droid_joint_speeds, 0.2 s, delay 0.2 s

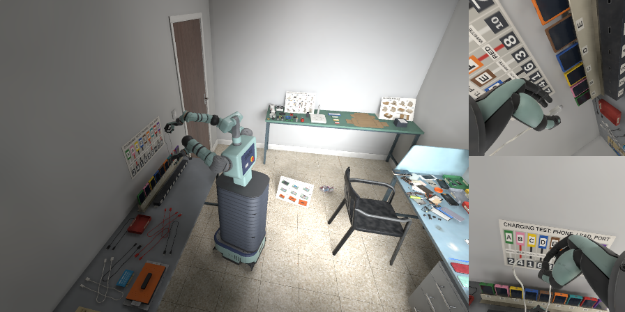R joints 112 22 -54 71 87 -82 112, 545 169 1314, 11 62 -77, 99 -2 13, 0, tips 14 34 90, 16 45 91, 5 38 54. L joints 116 17 -129 80 120 -125 108, 539 184 1036, -20 93 -31, -98 -21 1, 28, tips 12 -19 104, 18 -60 105, 3 -59 105. Torso joints 275. Base. Camera -648 1324 2147, 39 -74 -55, -89 -46 -1

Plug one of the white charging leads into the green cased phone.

[0.00, -0.01, 0.00, -0.02, 0.00, 0.01, -0.01, 1.00, 0.000, 0.000, 0.000, 0.000, 0.000, 0.000, 0.000, 0.000, 0.000, -0.01, 0.00, 0.00, -0.01, -0.01, 0.00, -0.01, 0.66, 0.000, 0.000, 0.000, 0.000, 0.000, 0.000, 0.000, 0.000, 0.000, 0.000, 0.000, 0.000, 0.00]
